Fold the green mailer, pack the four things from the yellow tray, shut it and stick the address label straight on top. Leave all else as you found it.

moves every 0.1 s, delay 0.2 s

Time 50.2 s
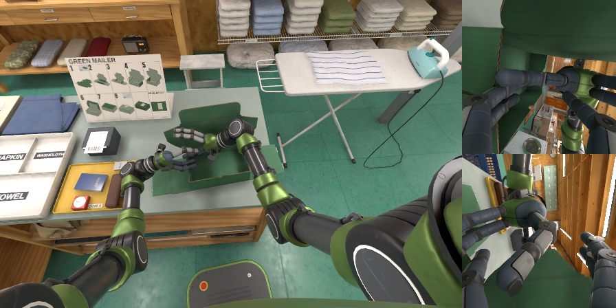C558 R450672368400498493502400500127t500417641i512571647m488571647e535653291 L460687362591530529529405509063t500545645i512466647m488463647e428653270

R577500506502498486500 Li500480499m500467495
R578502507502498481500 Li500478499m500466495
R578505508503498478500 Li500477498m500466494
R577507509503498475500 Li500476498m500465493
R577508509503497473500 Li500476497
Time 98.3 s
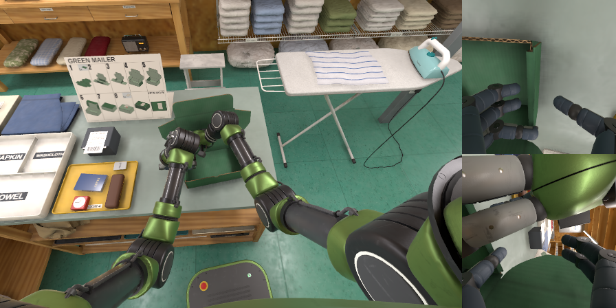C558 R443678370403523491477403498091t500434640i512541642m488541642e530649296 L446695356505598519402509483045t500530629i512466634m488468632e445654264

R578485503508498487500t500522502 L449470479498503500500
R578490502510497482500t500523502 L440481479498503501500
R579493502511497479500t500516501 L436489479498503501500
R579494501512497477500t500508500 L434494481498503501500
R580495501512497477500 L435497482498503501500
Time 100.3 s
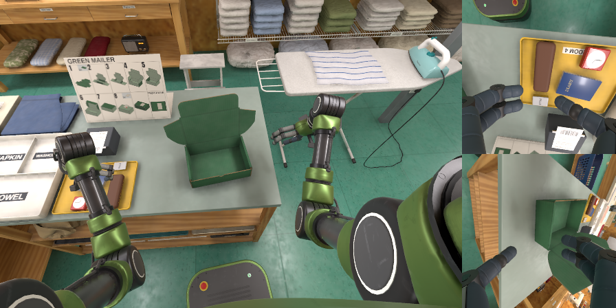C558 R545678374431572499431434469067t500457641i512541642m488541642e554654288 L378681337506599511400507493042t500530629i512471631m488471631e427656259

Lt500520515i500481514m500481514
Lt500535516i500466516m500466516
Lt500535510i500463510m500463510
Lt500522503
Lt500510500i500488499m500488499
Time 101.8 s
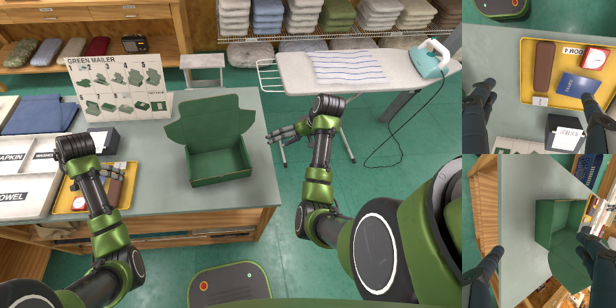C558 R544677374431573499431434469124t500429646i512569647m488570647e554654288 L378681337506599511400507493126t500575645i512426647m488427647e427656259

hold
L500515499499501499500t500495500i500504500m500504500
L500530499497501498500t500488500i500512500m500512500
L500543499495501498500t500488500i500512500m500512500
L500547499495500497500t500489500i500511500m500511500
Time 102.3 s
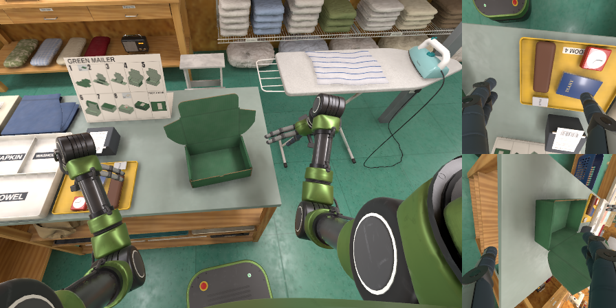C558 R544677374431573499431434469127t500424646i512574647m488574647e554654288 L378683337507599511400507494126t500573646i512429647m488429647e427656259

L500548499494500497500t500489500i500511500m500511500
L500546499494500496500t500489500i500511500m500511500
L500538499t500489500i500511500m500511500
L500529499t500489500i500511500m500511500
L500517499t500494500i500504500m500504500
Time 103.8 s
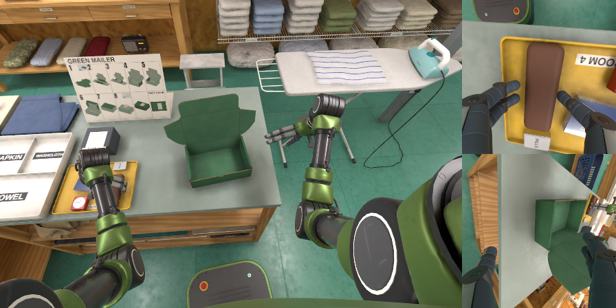C558 R544677374431573499431434469127t500424646i512574647m488574647e554654288 L378708337512599501401512493054t500535645i512464646m488464646e427655259

Lt500491498i500506499m500506499
Lt500482494i500513497m500513497
Lt500477492i500517495m500518495
Li500518495
L501494499t500477493i500520495m500521495
L501484499
L502470499502500501500m500520495
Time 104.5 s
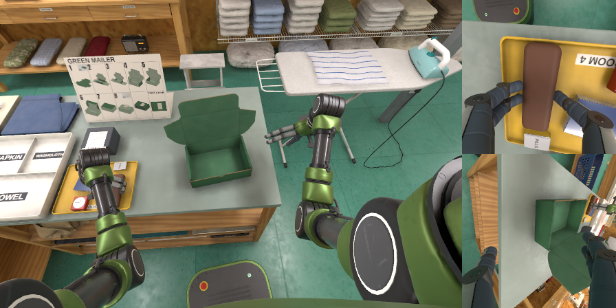C558 R544677374431573499431434469127t500424646i512574647m488574647e554654288 L378708337512599501401512493044t500530644i512468646m488468646e427655259

L503455499504500503500
L512448501507500504500
L524448504508499504500
L537455507509499504500
L546461510509498503500
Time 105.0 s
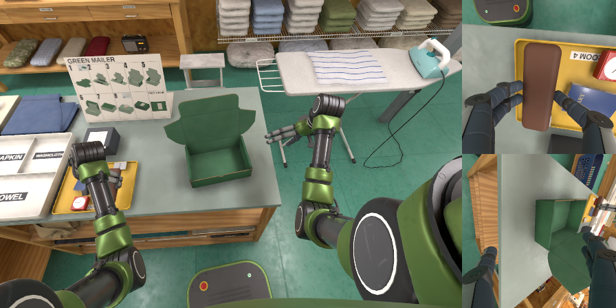C558 R545677374431573499431434469127t500424646i512574647m488574647e555654288 L380694337509599506401509494044t500530644i512468646m488468646e428656258

L542471510508499502500
L528483506
hold
hold
hold
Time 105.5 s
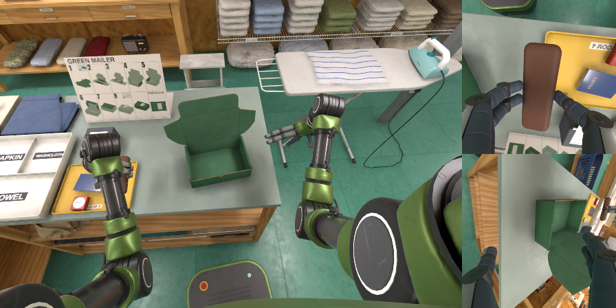C558 R544678374431573499431434469127t500424646i512574647m488574647e554654288 L395681341505598517400506493044t500530644i512468646m488468646e432657256

hold
L520498506502498498500
L541497512504497498500
L558496517505497497500
L564495517506498497500
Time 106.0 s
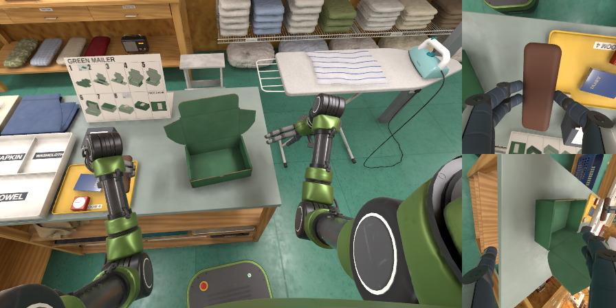C558 R545677374431573499431434469127t500424646i512574647m488574647e555654289 L398681342506598518401507492044t500530644i512468646m488468646e433657256

L566494518506498496500
L567493518506498496500
L567493518506498495500
L567494518506498495500
L567496519505498494500
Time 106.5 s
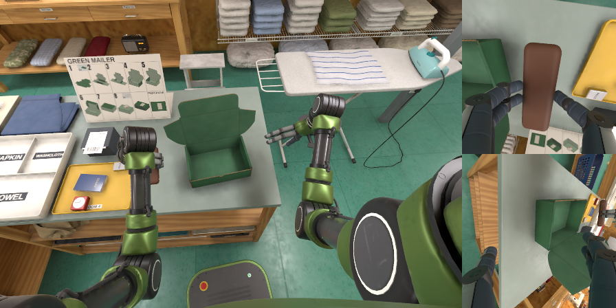C558 R544677374431573499431434469127t500424646i512574647m488574647e554654288 L424679350509596526401512489044t500530644i512468646m488468646e438657257

L566497519505499494500
L566498519504499494500
L565499518503499494500
L566500518503498493500
L566502519502498493500
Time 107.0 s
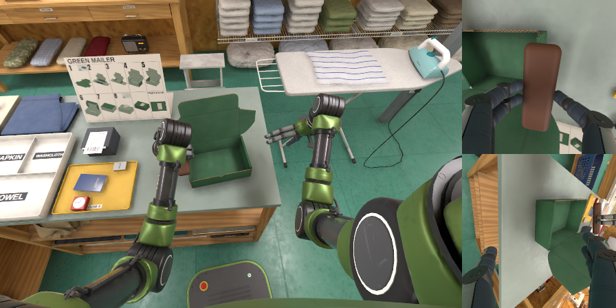C558 R544678374431573499431434469127t500424646i512574647m488574647e554654288 L451678358515593533403520488044t500530644i512468646m488468646e444655262

L567504519500498494500
L566506519498499495500
L565511519495499496500
L561517517491499498500
L546526513486499502500
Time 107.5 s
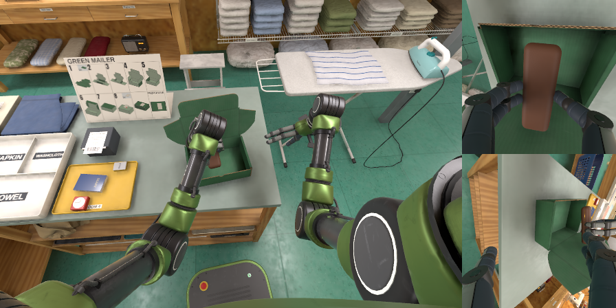C558 R544678374431573499431434469127t500424646i512574647m488574647e554654288 L479680366521592534405527485044t500530644i512468646m488468646e453651272

L528535508482499505500
L513543504480500507500
L504548502481500507500
L500545500485500505500
L498539498
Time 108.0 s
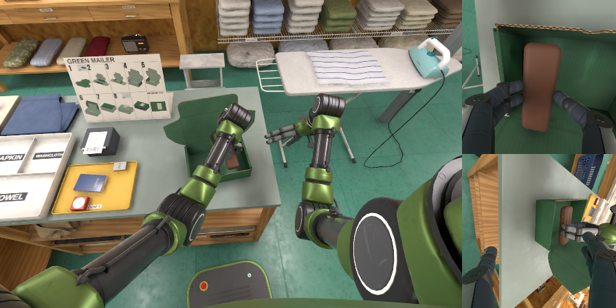C558 R544678374431573500431434469127t500424646i512574647m488574647e554654288 L494693371516598513404519479044t500530644i512468646m488468646e464639287

L498529497
L498521497
L498512498
hold
L499501499
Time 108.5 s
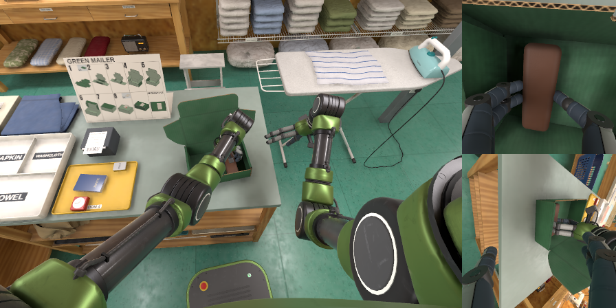C558 R544678373431573499431434469127t500424646i512574647m488574647e554654288 L494708370513599503403513477044t500530644i512468646m488468646e468629296

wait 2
Lt500487497i500512498m500513498
Lt500498500i500502500m500502500
Lt500501500i500499500m500499500
Lt500502500i500498500m500498500
Lt500503500i500497500m500497500
Lt500503500i500497500m500497500
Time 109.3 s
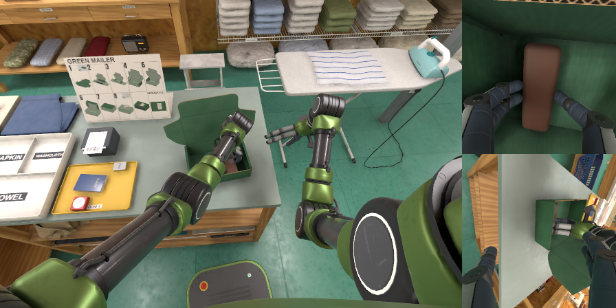C558 R544678374431573499431434469127t500424646i512574647m488574647e554654288 L494708371513599503403513477048t500532645i512466647m488466647e468629297

Lt500503500i500497500m500497500
Lt500503500i500499500m500499500
Lt500503501
hold
L499494498502500500500
L499480498507500498500t500501500
L499467497511500496500
L498457496515500494500
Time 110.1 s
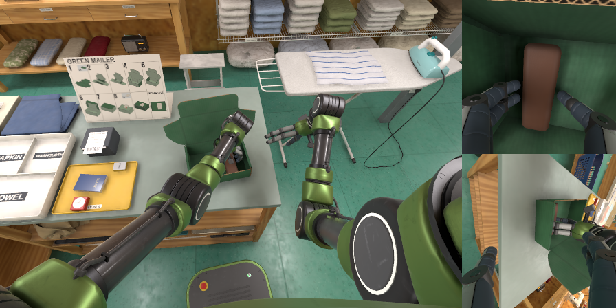C558 R544678373431573499431434469127t500424646i512574647m488574647e554654288 L494707370513599505404514478056t500537646i512464647m488464647e468631294

L494450495520497492500
L490445494525494489500
L477450491526483485500
L461460488524471481500
L447474486518460478500
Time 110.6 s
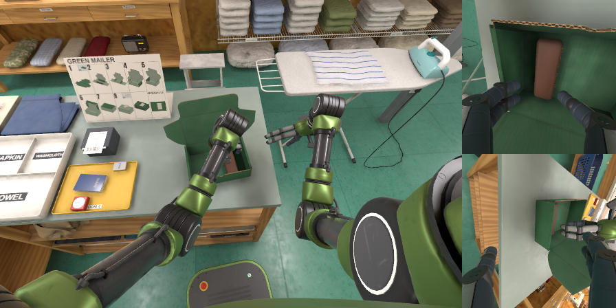C558 R544677374431572499431434469127t500425646i512574647m488574647e554654288 L492690370522593529407529479057t500538645i512464647m488464647e462643282

L440484486513455475500
L437490486509453474500
L436494486507453472500
L436496487505453472500
L435498487503454471500
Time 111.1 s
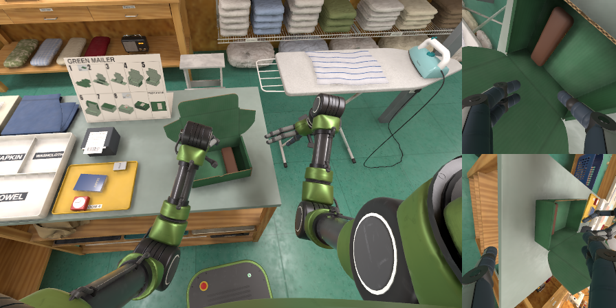C558 R544678374431573499431434469127t500425646i512574647m488574647e554654288 L469680366521574564450564442057t500538645i512464647m488464647e446656261

L434499487500454471500
L434500487498454470500
L435500487495454471500
L436500488494454471500
L436501488491454472500
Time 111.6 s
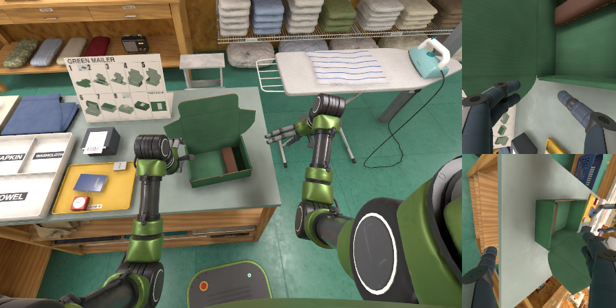C558 R544677374431573499431434469127t500425646i512574647m488574647e554654289 L445679362506568573515572432057t500538645i512464647m488464647e440658253

L436502489490454472500
L437502489489453473500
L437503489488453474500
L438503490488452475500
L438504490488452476500
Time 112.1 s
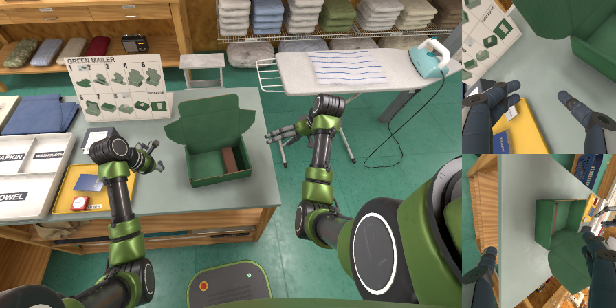C558 R544677374431573499431434469127t500425646i512574647m488574647e554654289 L418680358490578561578545456057t500538645i512464647m488464647e434658253

L439504489489451477500
L439506489491451479500
L439507489492450481500
L439508489493449482500
L438508489495447484500
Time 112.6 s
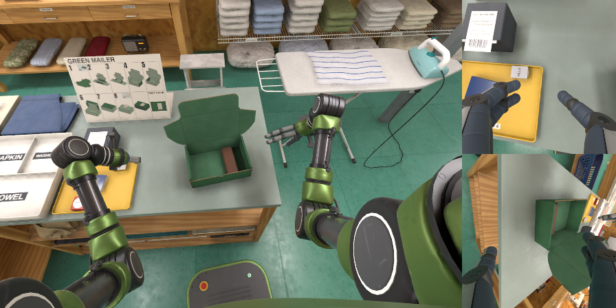C558 R544677374431573499431434469127t500425646i512574647m488574647e554654288 L391683353484592536597509522057t500538645i512464647m488464647e425655258

L438509489497447486500
L438509489499446489500
L437509489500446491500
L437510488501446492500
L438510488502446494500
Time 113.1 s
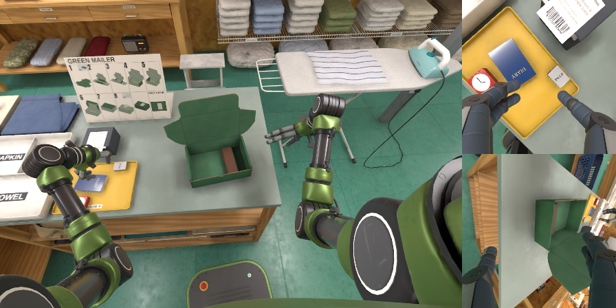C558 R545677374431573499431434469127t500425646i512574647m488574647e555654288 L368687350484597519563495578057t500538645i512464647m488464647e419654259

L451507491502458496500
L471504494502474499500
hold
hold
hold
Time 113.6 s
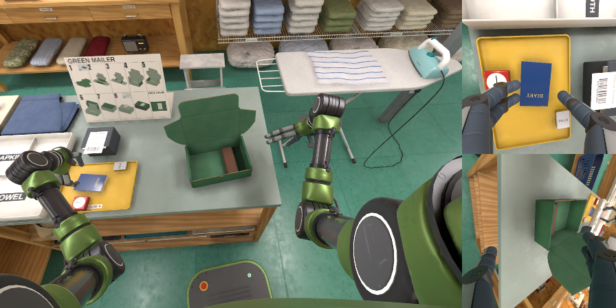C558 R545677374431573499431434469127t500425646i512574647m488574647e555654288 L348690346483598510507491599057t500538645i512464647m488464647e414652260

hold
L499516500496501498500t500506500i500494500m500494500
L498533500493501496500t500513500i500486500m500486500
L498546500492501494500
L500547500492500494500t500508500
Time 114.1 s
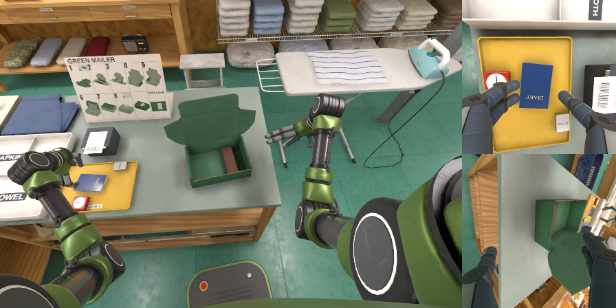C558 R544677374431573500431434469127t500425646i512574647m488574647e554654289 L347694346484598507506494600067t500543646i512458647m488458647e413652262

L501539499
L501529499
L501517499
hold
hold
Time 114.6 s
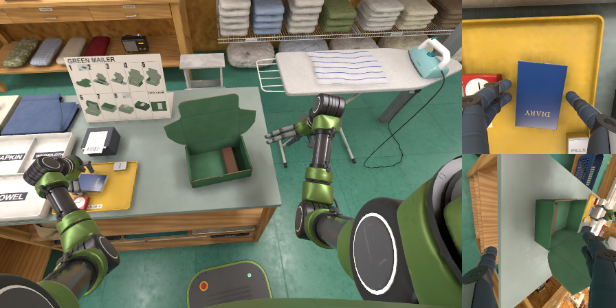C558 R545677374431573499431434469127t500425646i512574647m488574647e555654288 L347709346489599500506500600083t500551646i512450647m488450647e411650264

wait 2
Lt500492500i500508500m500508500
Lt500488500i500512500m500512500
Lt500488500i500512500m500512500
Lt500498500i500501500m500501500
Lt500489499i500508500m500507500
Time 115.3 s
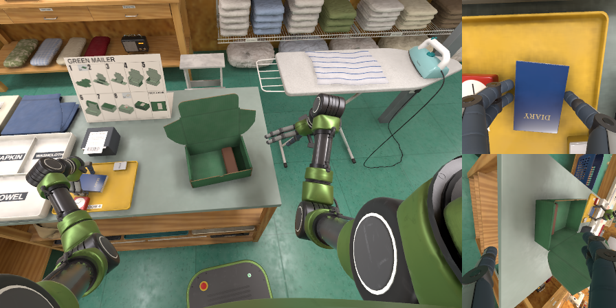C558 R545677374431573499431434469127t500425646i512574647m488574647e555654288 L347710346489599500506500600073t500545646i512455647m488455647e411650265

Lt500480497i500515499m500514499
Lt500475495i500520498m500519498
hold
L500494499t500475495i500523497m500522497
L500484499
L501470499502500501500
L503455499504501503500
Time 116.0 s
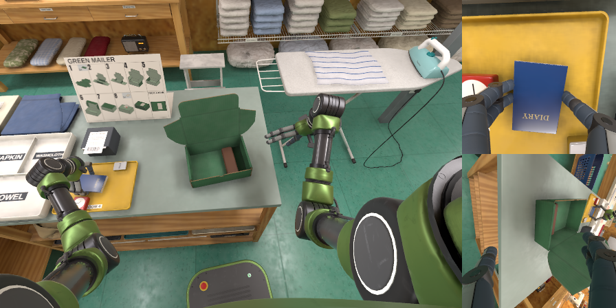C558 R545677374431573499431434469127t500424646i512574647m488574647e555654288 L347710346489599500506501600069t500542645i512456647m488456647e411650265

L512448500506503505500
L526448502507507506500
L540455504508511506500
L548461506508514506500
L543471505506513505500
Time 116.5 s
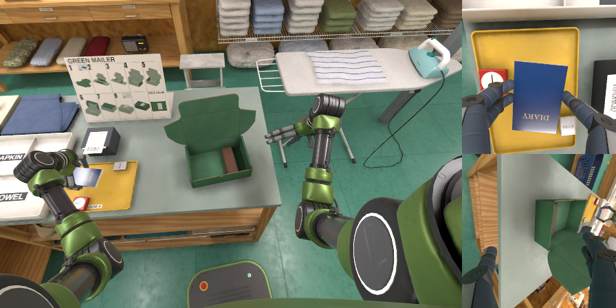C558 R545677374431573499431434469127t500425646i512574647m488574647e555654288 L350694347485599506509495599069t500542645i512456647m488456647e414652261

L528482503
L513492501
hold
hold
hold
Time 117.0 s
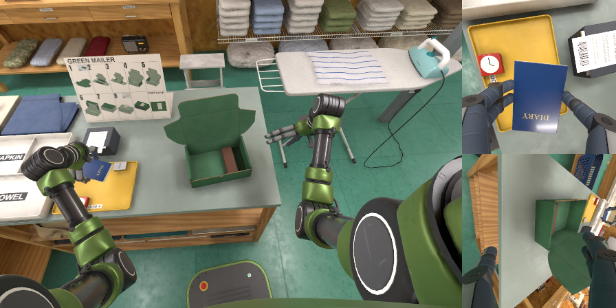C558 R544677374431573499431434469127t500424646i512574647m488574647e554654289 L364683349480597516524489596069t500542645i512456647m488456647e421655257

L523499503502507501500
L545498507503513502500
L564497510504518502500
L569495510504520503500
L571494510503521502500
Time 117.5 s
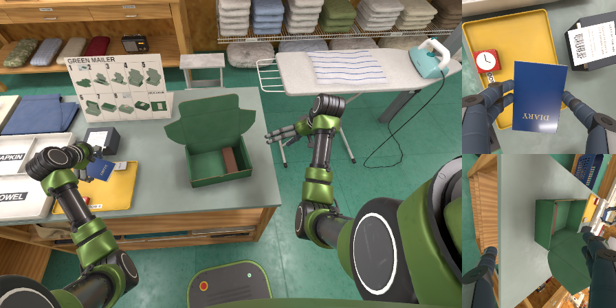C558 R545677374431573499431434469127t500425646i512574647m488574647e555654288 L373683350481596520532487594069t500542645i512456647m488456647e426657254

L570495510503521502500
L570495511503521502500
L569496511503521502500
L569497511502521501500
L569497510502521501500
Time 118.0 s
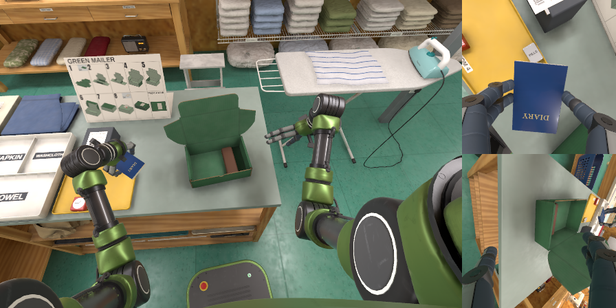C558 R544677374431573499431434469127t500425646i512574647m488574647e554654289 L398682355483594528556485582069t500542645i512456647m488456647e432658250

L569498510501521501500
L570499510501521501500
L570500510500521500500
L570500510500521500500
L570501510499520500500
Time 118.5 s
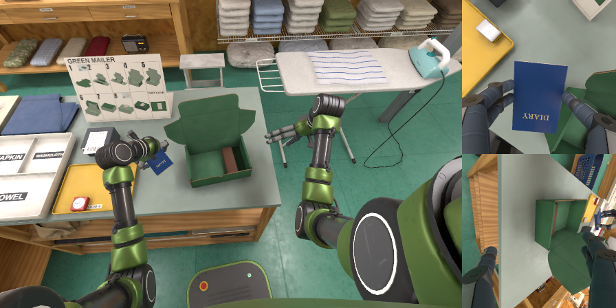C558 R544677374431573499431434469127t500425646i512574647m488574647e554654289 L426681360490593534578486562069t500542645i512456647m488456647e436659249

L569503510498520501500
L568506510497520501500
L566511510495520502500
L555523509490517502500
L542536507485513503500
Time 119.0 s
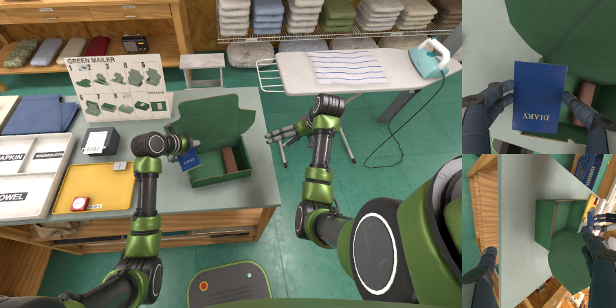C558 R544677374431573499431434469127t500425646i512574647m488574647e554654288 L455682364498594534592488537069t500542645i512456647m488456647e439657256

L525549505483508503500
L512556502484504503500
L503552500489501502500
L500543498
L499530498
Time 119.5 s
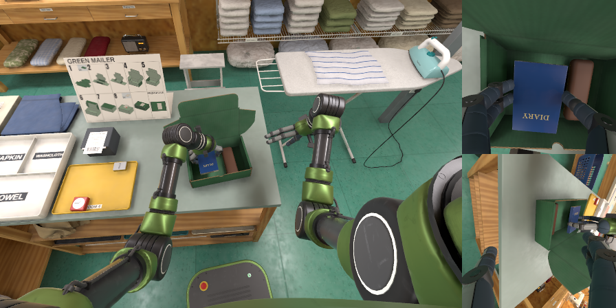C558 R544678374431573499431434469127t500424646i512574647m488574647e554654288 L472698367499599516597498522069t500542645i512456647m488456647e444653269

L499521498
L499512499
hold
hold
hold
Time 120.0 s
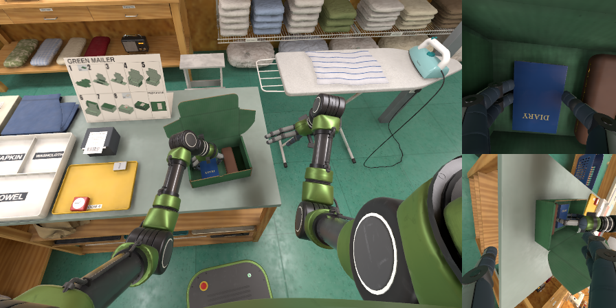C558 R544677374431573500431434469127t500425646i512574647m488574647e554654288 L472711367498599511598500522069t500542645i512456647m488456647e444652271

hold
hold
hold
R499499500
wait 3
Lt500481497i500517498m500517498
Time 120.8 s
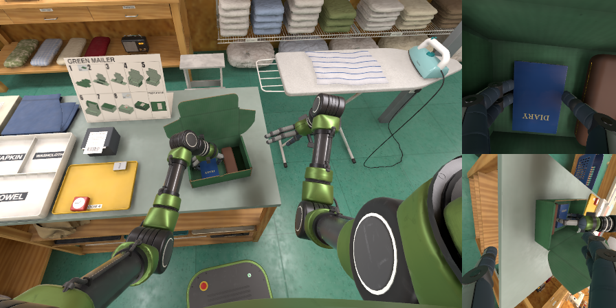C558 R544677374431573500431434469127t500424646i512574647m488574647e554654289 L472711367497599510597501522069t500542645i512456647m488456646e444652272

Lt500494500i500506500m500506500
Lt500501500i500499500m500499500
Lt500502500i500498500m500498500
Lt500503500i500497500m500496500
Lt500503500i500496500m500495500
Lt500503500m500495501
Li500499500m500494501
Lt500501500m500494501
Lm500493501
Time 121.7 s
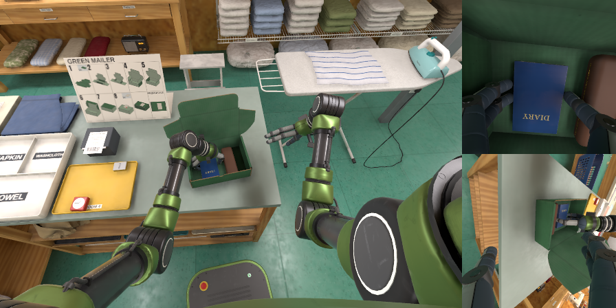C558 R544677374431573499431434469127t500424646i512574647m488574647e554654289 L472711367497599511597500522078t500548645i512451647m488454646e444652272

L499498498
L498477498502500499500m500493500
L498453498505500498500m500494500
L498433498511500497500t500502500m500501500
L495428496515501496500m500504500
L478438495516501497500t500501500m500505500
L459451495514502499500
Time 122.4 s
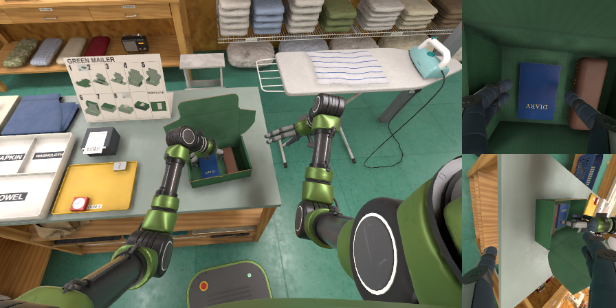C558 R544677374431573499431434469127t500424646i512574647m488574647e554654288 L472696367499598518597497522082t500549645i512452647m488447647e443654267

L440468496509502501500
L430480497505502502500
L426489497501502503500
L425494497499502504500
L425498497498502505500
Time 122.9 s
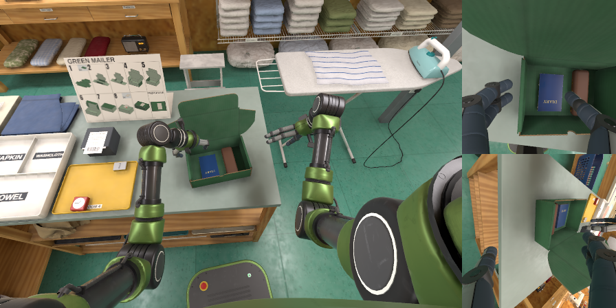C558 R544677374431572499431434469127t500424646i512574647m488574647e554653289 L456680366501595532598492519080t500549645i512452647m488451647e439655263

L425502497496502505500
L424505497495502505500
L424507497494502504500
L425510498493502503500
L426513498492502503500
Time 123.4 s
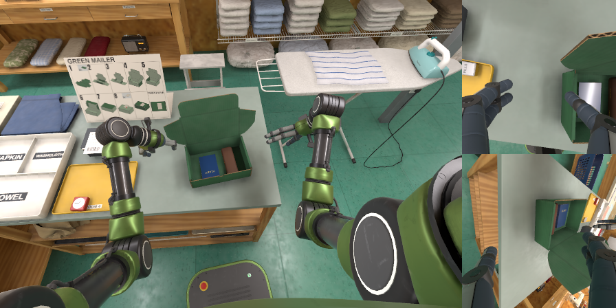C558 R544677374431573500431434469127t500424646i512574647m488574647e554654289 L425680366497596529599498516080t500549645i512452647m488451647e430653267

L426515498492502502500
L426516498491502502500
L426516498491502501500
L431515498491502500500
L450510497494502500500
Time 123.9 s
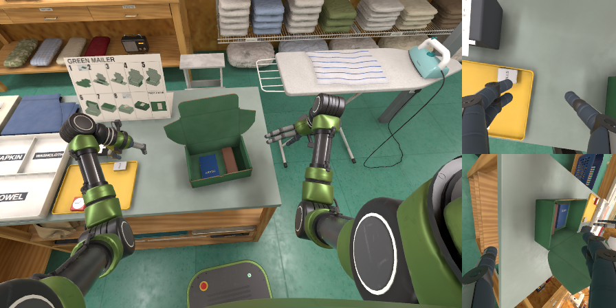C558 R544677374431573500431434469127t500424646i512574647m488574647e554654288 L392686365495598518599503512080t500549645i512452647m488451647e415645278

hold
hold
L499499498
hold
hold
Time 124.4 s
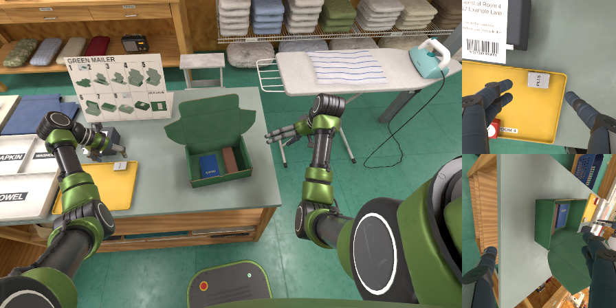C558 R545677374431573499431434469127t500425646i512574647m488574647e555654288 L377690365495599511599503510080t500549645i512452647m488451647e408639283

hold
L498518500496500499500t500496501i500504500m500504500
L496536500493500497500i500505500
L496547500491500496500t500499500i500501500m500499500
L497547500491499496500t500494500i500504500m500504500
